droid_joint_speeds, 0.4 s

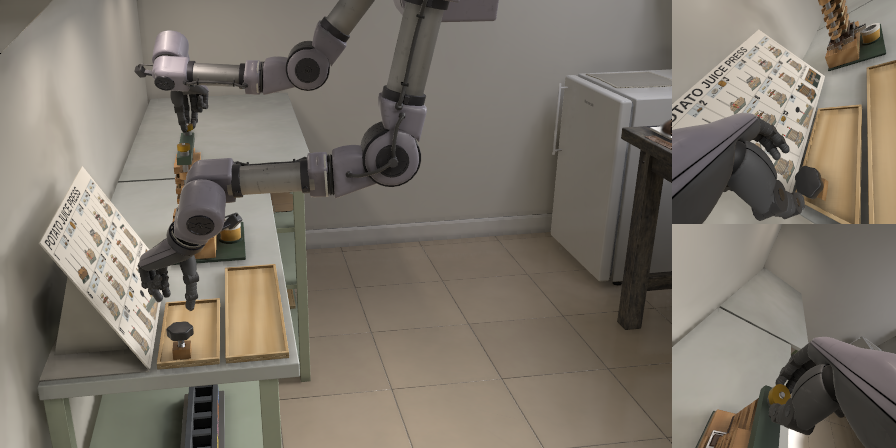R joints 31 3 63 -35 -97 94, 549 -403 286, 0 0 -100, -15 -99 0, 22, tips 15 27 124, 22 64 125, 5 64 126, -12 43 56, -28 40 51. L joints 5 1 82 27 -59 -45, 482 212 127, 0 0 -100, -79 61 0, 54, tips 15 -12 124, 24 -81 125, 5 -81 125, -11 -40 66, -27 -38 59. Torso joints 710. Base. Camera 205 1438 757, -1 -93 -37, -100 2 -2

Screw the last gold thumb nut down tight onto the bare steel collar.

[0.23, 0.01, -0.38, 0.10, -0.23, 0.61, 0.94, 0.002, 0.003, 0.000, 0.000, 0.000, 0.000, 0.000, 0.000, 0.000, 0.000, 0.000, 0.000, 0.000, 0.000, 0.000, 0.00, 0.00, 0.00, 0.00, 0.00, 0.00, 0.44, 0.000, 0.000, 0.000, 0.000, 0.000, 0.000, 0.000, 0.000, 0.000, 0.000, 0.000, 0.000, 0.000, 0.000, 0.000, 0.000, 0.000, 0.000, 0.000]
